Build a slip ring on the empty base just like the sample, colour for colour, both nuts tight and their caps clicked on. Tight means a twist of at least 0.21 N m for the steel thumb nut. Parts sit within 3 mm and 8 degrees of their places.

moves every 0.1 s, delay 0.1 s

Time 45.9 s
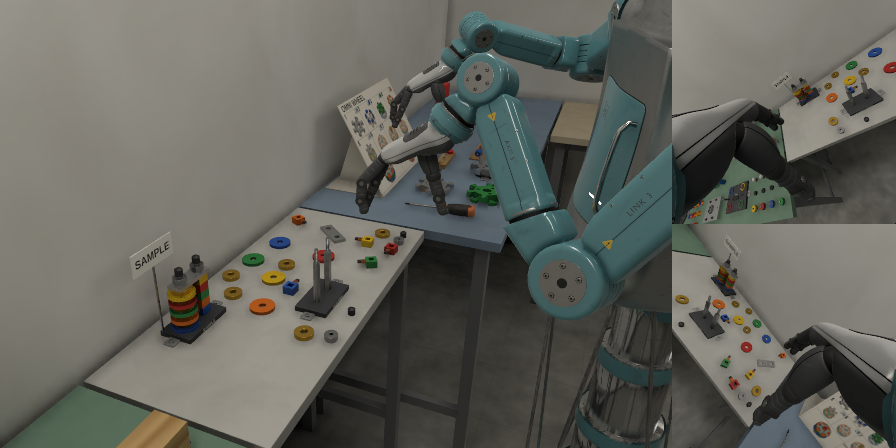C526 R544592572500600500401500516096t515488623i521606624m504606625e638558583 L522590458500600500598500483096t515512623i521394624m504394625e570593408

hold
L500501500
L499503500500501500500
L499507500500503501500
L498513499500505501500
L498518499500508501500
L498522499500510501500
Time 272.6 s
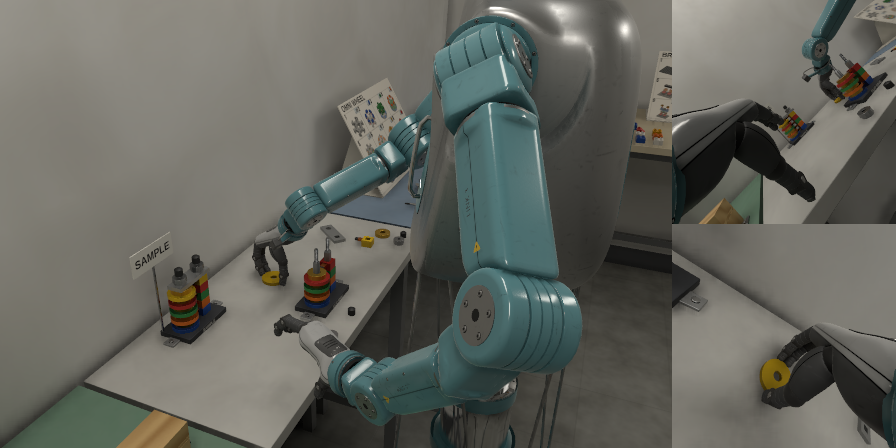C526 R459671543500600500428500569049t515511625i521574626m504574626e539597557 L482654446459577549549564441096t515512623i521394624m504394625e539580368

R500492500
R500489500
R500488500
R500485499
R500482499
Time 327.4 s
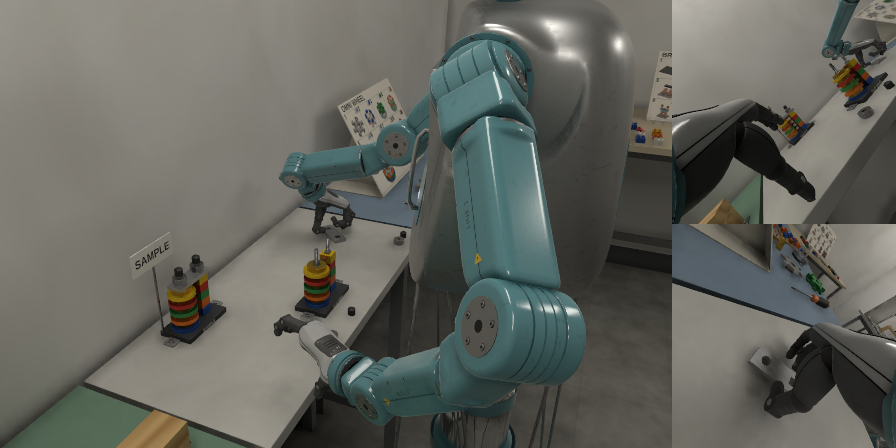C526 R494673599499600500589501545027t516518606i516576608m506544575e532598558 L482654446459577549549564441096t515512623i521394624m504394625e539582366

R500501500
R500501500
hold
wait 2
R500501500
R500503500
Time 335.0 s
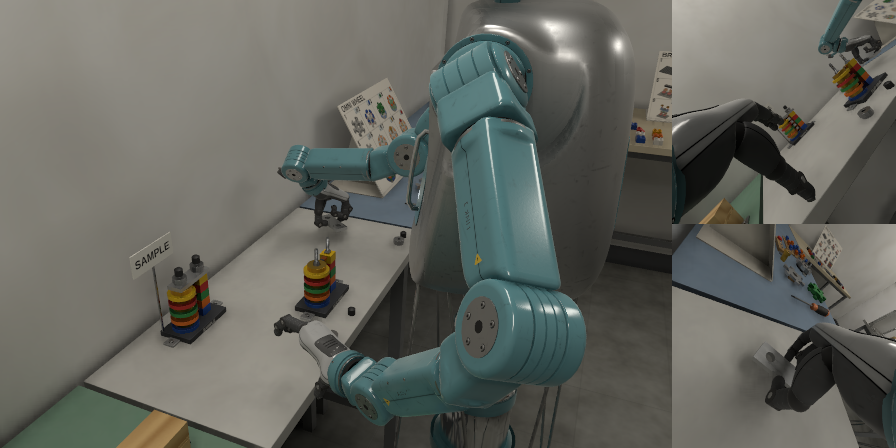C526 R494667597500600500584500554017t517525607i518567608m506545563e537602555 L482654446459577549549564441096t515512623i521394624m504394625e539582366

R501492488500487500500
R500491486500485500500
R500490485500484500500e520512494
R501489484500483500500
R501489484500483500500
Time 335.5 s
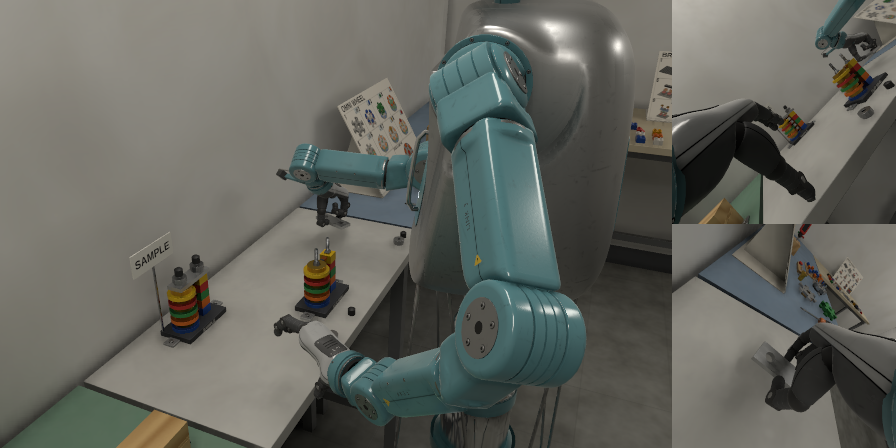C526 R495662590499600500567500574017t517525607i518567608m506545563e547609550 L482654446459577549549564441096t515512623i521394624m504394625e539582366

R500489484500483500500
R500490484500482500500
R500490485500482500500
R501490486500483500500
R501490486500483500500
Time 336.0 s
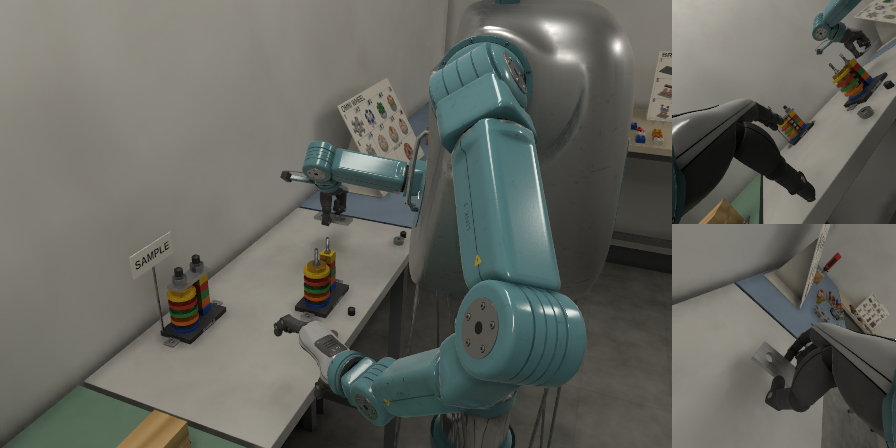C526 R495656582499600500539500592016t517525607i518567608m506545563e557613548 L482654446459577549549564441096t515512623i521394624m504394625e539582365

R500490486500482500500
R500490486500483500500
R499490485500483500500
R499490486500483500500e513501507
R499490487500482500500
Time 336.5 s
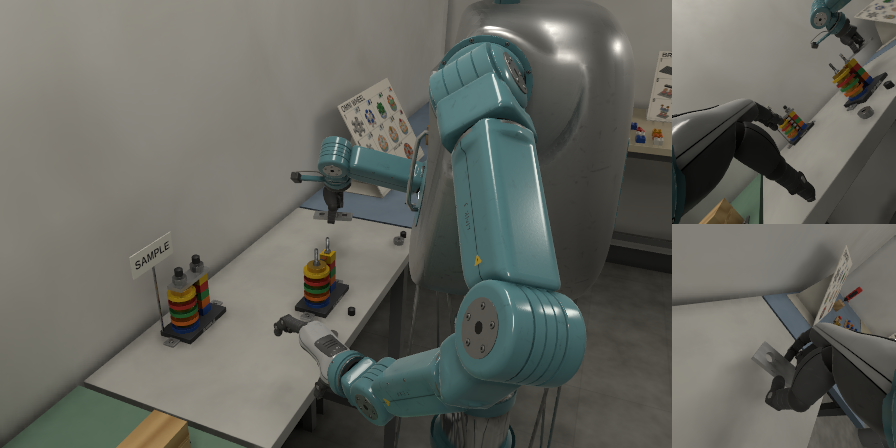C526 R495651574499600500509500600016t517525607i518567608m506545563e565615549 L482654446459577549549564441096t515512623i521394624m504394625e539582365

R499490486500482500500
R500491485499483500500
R500490485500483500500
R500489485500483501500
R500489484500483501500
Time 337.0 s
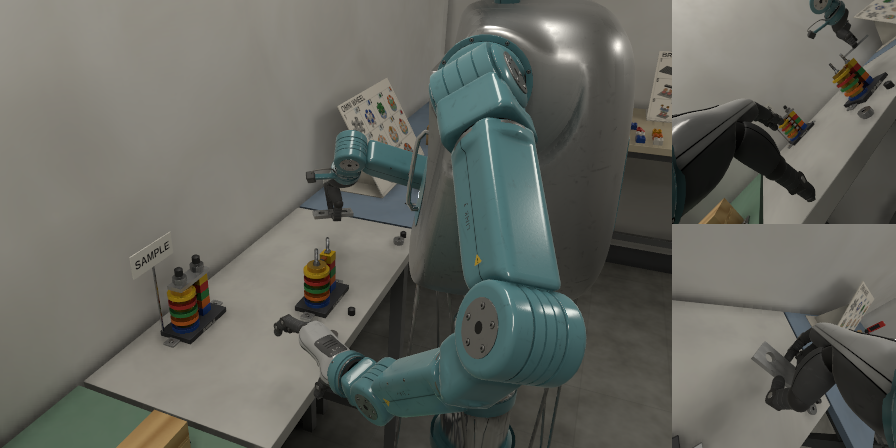C526 R494646566499600500477500597016t517525607i518567608m506545563e571615552 L482654446459577549549564441096t515512623i521394624m504394625e539582366

R501490485500483500500
R500489485500482500500e507498512
R500489486500482500500
R500489485499483500500e506499505
R500490483499483500500t499504498
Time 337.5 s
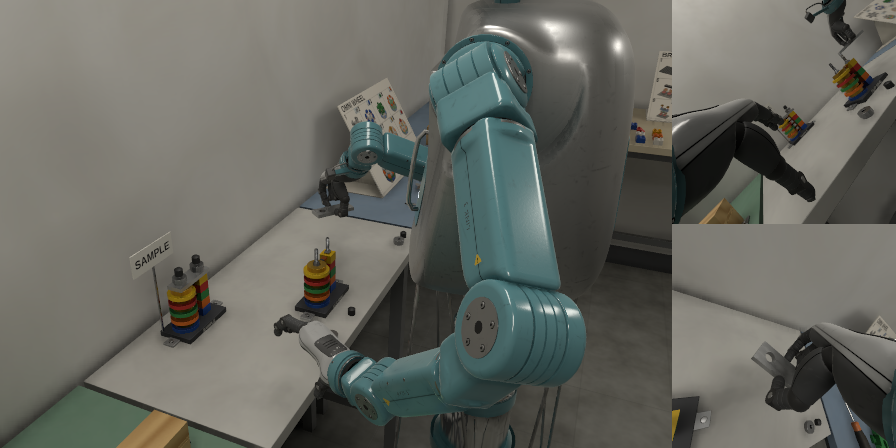C526 R495640559498600500447499585016t517525607i518567608m506545563e575614557 L482654446459577549549564441096t515512623i521394624m504394625e539582366

R499490482500483500500
R499492481500483500500
R497494476500483500500
R495496472500485500500
R494498470500488500500
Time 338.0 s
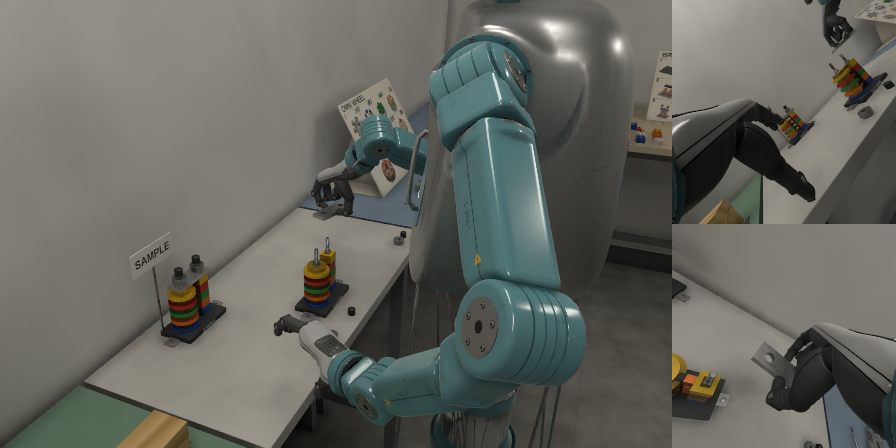C526 R494636548498600499424499565016t517525607i518567608m506545563e577614559 L482654446459577549549564441096t515512623i521394624m504394625e539582366

R494501471499490500500
R495502473499491501500e492500499
R496501475500491501500
R496501478500492500500
R495500480500493500500
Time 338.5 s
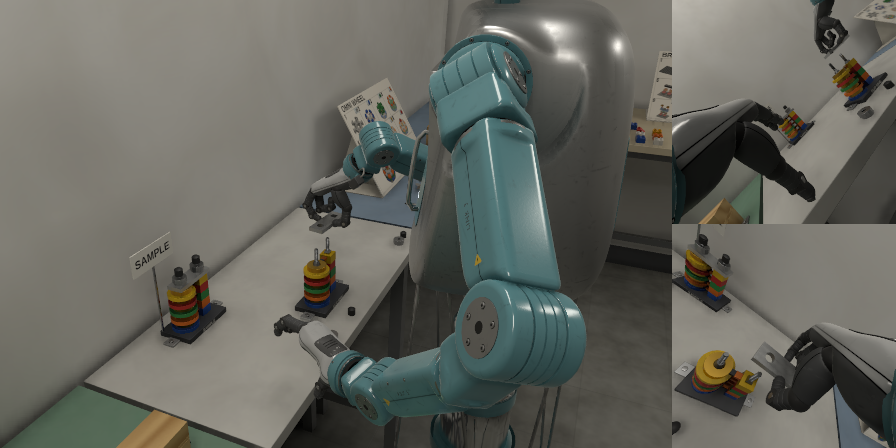C526 R491636533498600499413499550016t517525607i518567608m506545563e573615557 L482654446459577549549564441096t515512623i521394624m504394625e539582366

R496500482499494500500
R497501484499495500500
R497502486500495500500
R497503489500496500500
R498505492500497500500
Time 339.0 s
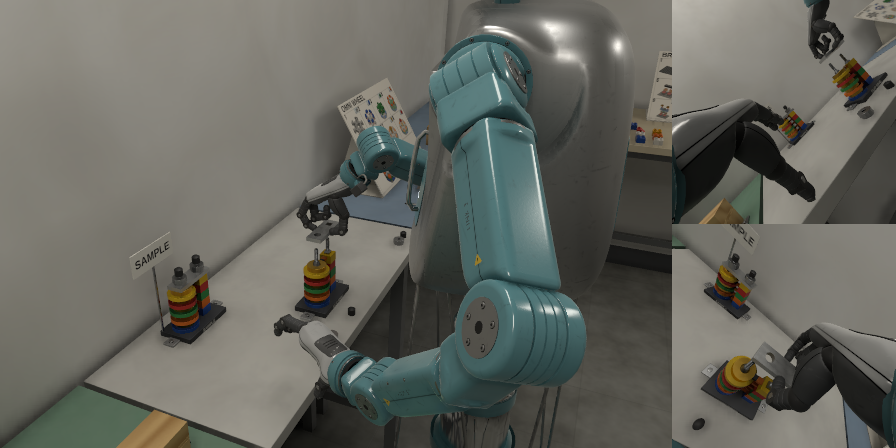C526 R489637525498600499409499541016t517525607i518567608m506545563e570615553 L482654446459577549549564441096t515512623i521394624m504394625e539582366

R499507495
R500507497
R500505499
hold
hold
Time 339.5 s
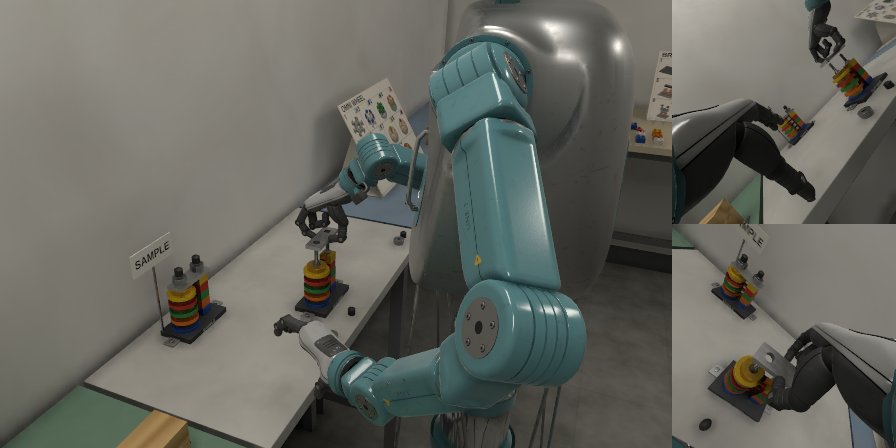C526 R489640523498600499408499539016t517525607i518567608m506545563e570615553 L482654446459577549549564441096t515512623i521394624m504394625e539582366

R501500500
hold
hold
R499500500
R499500499
R499501499500501500500
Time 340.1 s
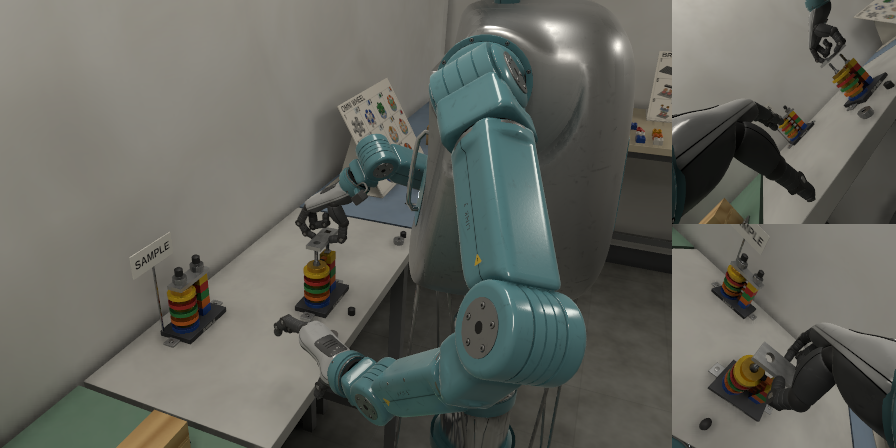C526 R489640523498600499408499540016t517525607i518567608m506545563e571615553 L482654446459577549549564441096t515512623i521394624m504394625e539582366

R500502499
R500503499499501500500e499500502
R500505499
R500506500
R500506500
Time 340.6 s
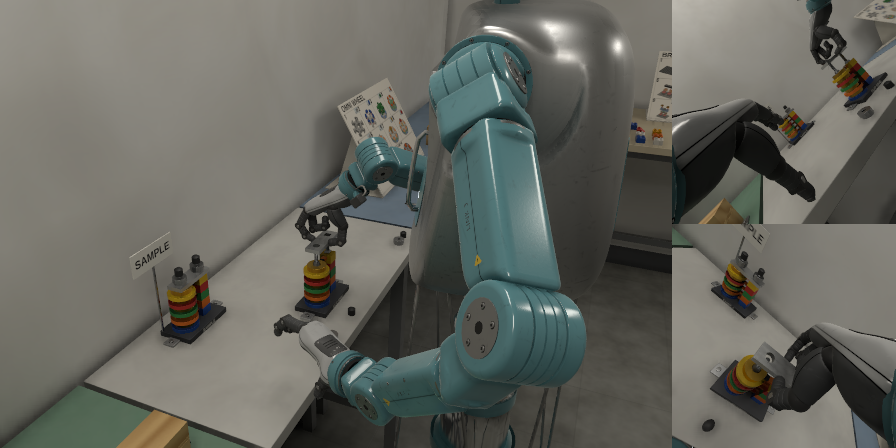C526 R489642522498600498409499541016t517525607i518567608m506545563e570615553 L482654446459577549549564441096t515512623i521394624m504394625e539582366

R500505500
R500505500
R500505501
R500506501
R500506500
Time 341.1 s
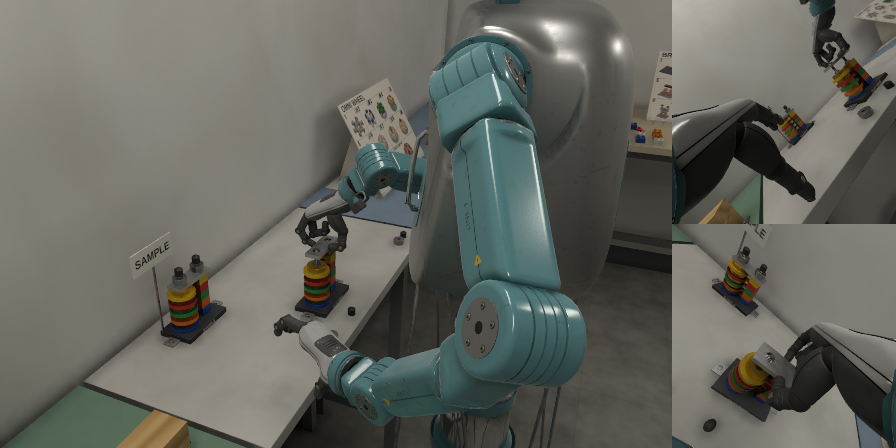C526 R489644522498600498409499541016t517525607i518567608m506545563e571615553 L482654446459577549549564441096t515512623i521394624m504394625e539582366

R500505500
R500505500
R500505500
R500505500
R500505500
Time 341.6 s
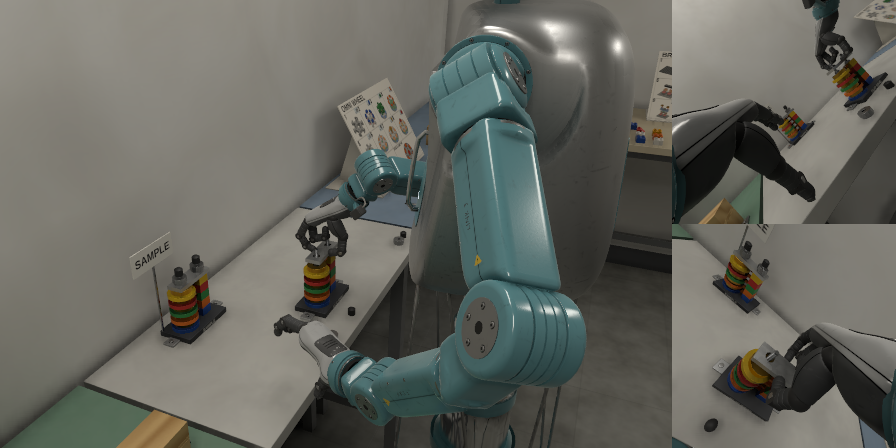C526 R489647522498600498409499541016t517525607i518567608m506545563e572615553 L482654446459577549549564441096t515512623i521394624m504394625e539582366

R500505500
R499505500
R499504500
hold
hold
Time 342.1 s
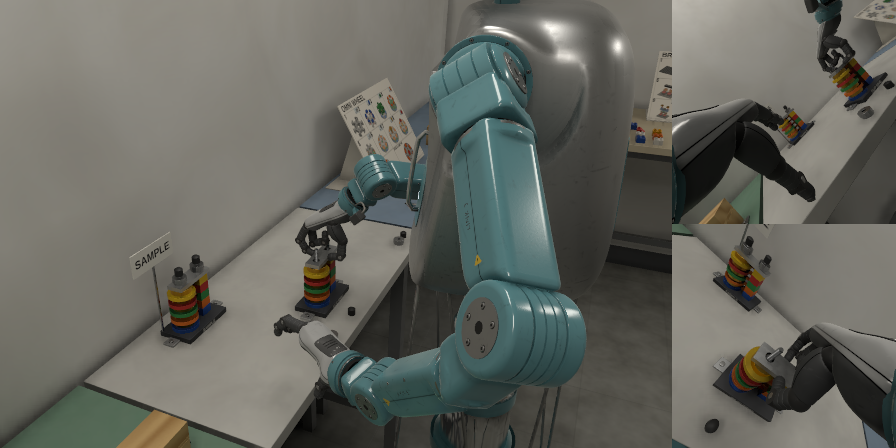C526 R489650522498600498409499541016t517525607i518567608m506545563e573615553 L482654446459577549549564441096t515512623i521394624m504394625e539582366

hold
Rt500503499i500495500
Rt501499507i498503510m500500501
Rt500486516i497520517m500499505
R500501500t499474517i497532514m500498508
Rt499468509i500528505m500500506
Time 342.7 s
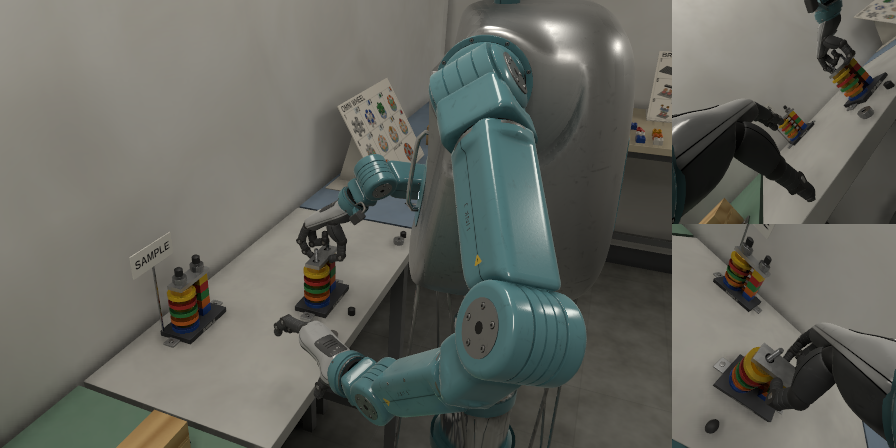C526 R489650522498600498409499541023t517521615i515574620m506544565e573615553 L482654446459577549549564441096t515512623i521394624m504394625e539582366

Rm500500506
Rt499489498i501507498m500500504
Rt499495499m500500503
hold
hold
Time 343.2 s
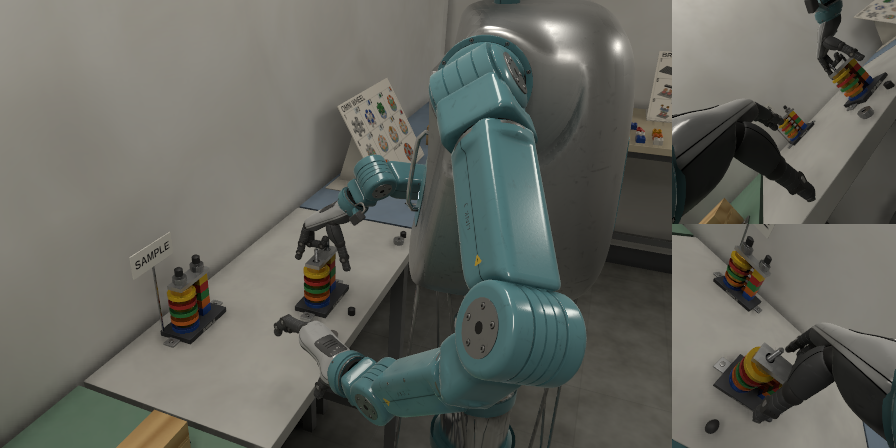C526 R489650522498600498409499541068t516490624i515602625m506543573e573615553 L482654446459577549549564441096t515512623i521394624m504394625e539582366

R501497500e500496501 L500501500e500499502
R501492500e500491501 Le499498504
R500487500e500487500 Le499496506
R500485500e500484499 Le499495507
R500483500e500482499 Le498494508
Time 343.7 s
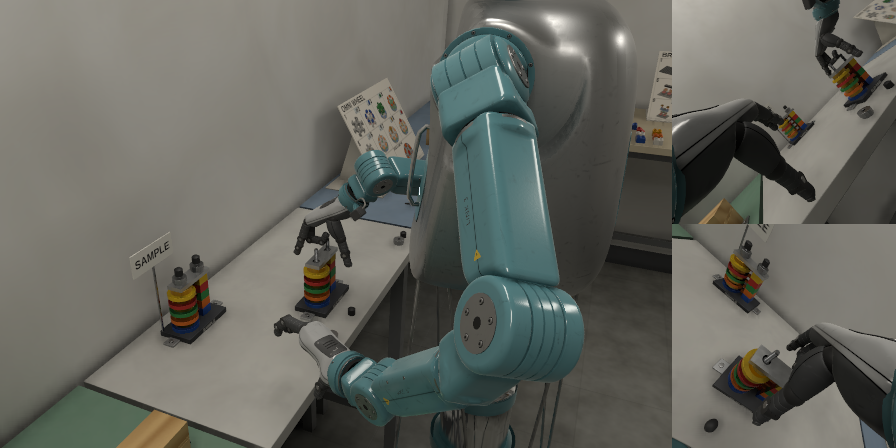C526 R489647522498600498409499541072t515488623i515606624m506544574e573612553 L482654446459577549549564441096t515512623i521394624m504394625e539581367

R500482500e500480499 Le498493509
R500481500e500480500 Le498493510
R500482500e500481500 Le498493510
R500485500e500484500 L500500500e498494508
R500488500e500487499 Le499495506
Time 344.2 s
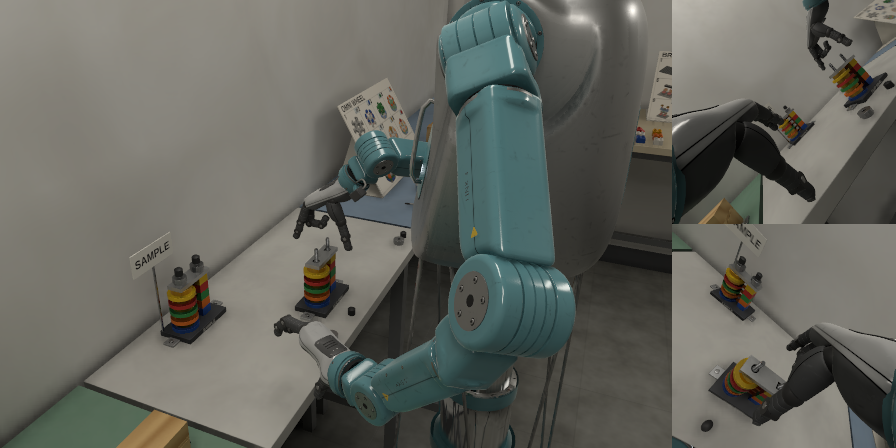C526 R489637522498600498409499541072t515488623i515606624m506544574e573602553 L482654446459576550549564441096t515512623i521394624m504394625e538578372

R500492500 L500499500
R500496500
hold
hold
hold
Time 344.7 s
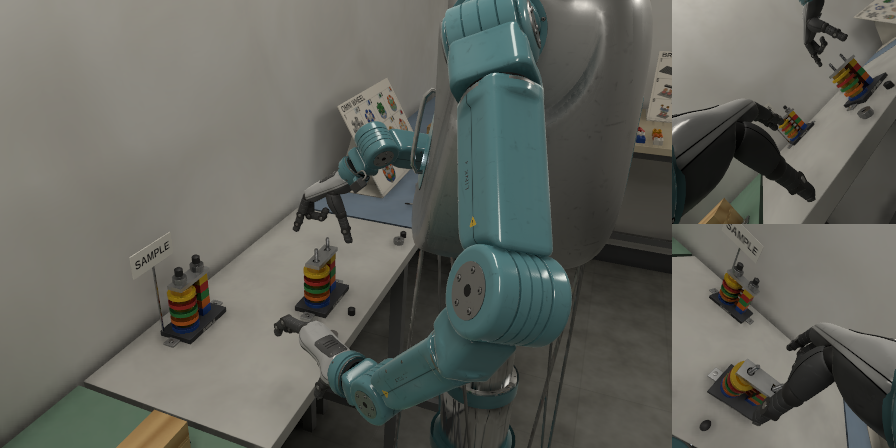C526 R489634522498600498409499541072t515488623i515606624m506544574e573599553 L482654446459577549549564441096t515512623i521394624m504394625e538577373

R499499496501498500500
R499500491501496500500t500504501i500497501
R498500486500493500500t500506502i500498501
R496500482500490500500t500511503i500494502m500500498
R495501477501487499500t500506501i500497501m500500501e489496498
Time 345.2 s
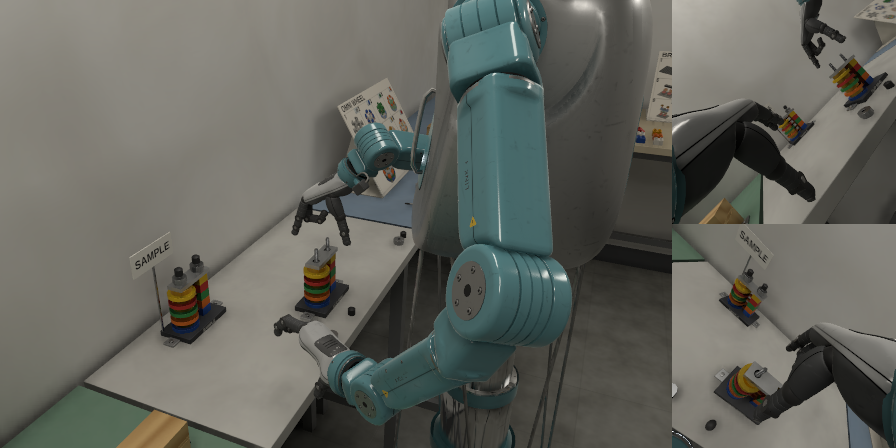C526 R488634518498600498406499534067t515492624i515604624m506544574e572599552 L482654446459577549549564441096t515512623i521394624m504394625e538577373

R494502472501485499500t500506500i500493501m500500501
R493502468501483499500t500501499i500492500
R495503467501482499500t500501500i500497501m500500499
R498508469500482500500t500499499i500501499m500499500
R503515472500482500500t500505499i500496499m500499500
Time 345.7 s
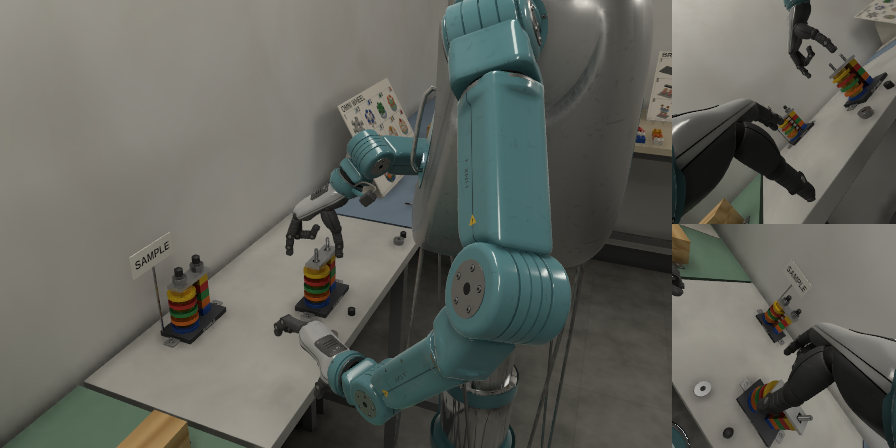C526 R485635502500600501400500505056t515499625i515596626m506544574e565598549 L482654446459577549549564441096t515512623i521394624m504394625e538576374

R509522475500482500500t499510499i500492499m500500501
R513528477499482500500t500512500i500490500
R515533480499483500500t500513500i500488500m500501500
R513533483500484500500t500512500i500488500
R510532487500488500500t500500501i501500500e497499502
